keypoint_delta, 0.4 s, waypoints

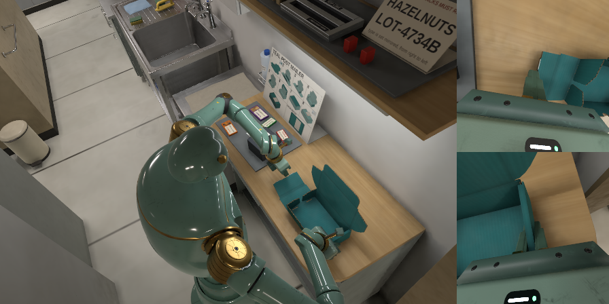R 220 1190 475, 55 79 28, 45 0 -89, 9. L 70 1156 789, 30 95 -3, 43 -17 -89, 0. Base. Camera 1212, -12 77 63, 99 16 0

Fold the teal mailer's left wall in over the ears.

R499501501506499493498499508 L501538501489506520485502528 B500500500
